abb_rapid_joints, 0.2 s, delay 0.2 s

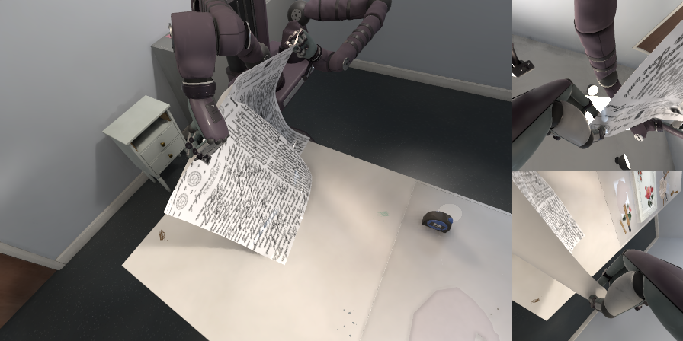R joints -84 -15 -114 63 -45 74 -55, 292 -798 1318, -44 -52 -73, 86 -1 -51, 0, tips 12 37 139, 16 46 143, 7 37 65, -9 36 57, -23 35 52. L joints 10 76 63 116 83 56 117, 283 -284 1298, 27 -84 48, 85 -2 -52, 0, tips 9 -34 140, 16 -46 143, 7 -38 65, -9 -36 58, -23 -35 52. Torso joints 596. Camera 664 -994 1754, -40 42 -81, 83 54 -13
T_ROB_R: MoveAbsJ [-84.3,-14.7,-113.6,63.4,-44.6,74.4,-55.3], vmax, fine, tool0;
T_ROB_R: g_MoveTo 0.0;
T_ROB_R: Set_thumb [12.2,36.9,139.3];
T_ROB_R: Set_index [15.6,46.1,142.8];
T_ROB_R: Set_middle [7.2,37.3,65.4];
T_ROB_R: Set_ring [-8.9,36.0,57.5];
T_ROB_R: Set_little [-22.8,35.5,52.0];
T_ROB_L: MoveAbsJ [10.3,76.0,62.6,115.7,83.5,56.2,116.8], vmax, fine, tool0;
T_ROB_L: g_MoveTo 0.0;
T_ROB_L: Set_thumb [9.2,-34.4,139.8];
T_ROB_L: Set_index [15.8,-45.8,142.8];
T_ROB_L: Set_middle [6.9,-37.8,65.3];
T_ROB_L: Set_ring [-9.0,-36.2,57.7];
T_ROB_L: Set_little [-23.3,-35.2,51.8];
Set_torso [596.1];

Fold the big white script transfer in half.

T_ROB_R: MoveAbsJ [-82.5,-13.6,-113.7,66.8,-43.9,72.4,-54.7], vmax, fine, tool0;
T_ROB_R: Set_thumb [15.8,45.2,136.7];
T_ROB_R: Set_index [17.8,32.3,136.5];
T_ROB_R: Set_middle [7.0,37.2,66.0];
T_ROB_R: Set_ring [-8.9,35.4,57.8];
T_ROB_R: Set_little [-23.0,34.9,52.1];
T_ROB_L: MoveAbsJ [10.0,77.4,61.5,115.8,83.3,56.6,115.8], vmax, fine, tool0;
T_ROB_L: Set_thumb [15.3,-44.4,137.4];
T_ROB_L: Set_index [17.4,-33.1,137.0];
T_ROB_L: Set_middle [6.8,-37.9,65.3];
T_ROB_L: Set_ring [-9.0,-36.3,57.7];
T_ROB_L: Set_little [-23.3,-35.0,52.5];
